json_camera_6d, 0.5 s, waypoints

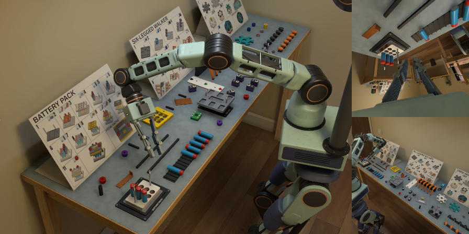R -72 117 1553, 37 93 -5, 83 -31 47, 21. Base. Camera 1173, 1 -79 -61
{"arm": {"position": [-0.072, 0.117, 1.553], "rotation": [-0.423, 0.218, 0.880, 0.825, -0.308, 0.473], "gripper": 0.021}, "base": [0.000, 0.000, 0.000]}

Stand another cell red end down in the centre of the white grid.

{"arm": {"position": [0.017, 0.096, 1.697], "rotation": [-0.682, 0.237, 0.692, 0.510, -0.524, 0.682], "gripper": 0.021}, "base": [0.000, 0.000, 0.000]}
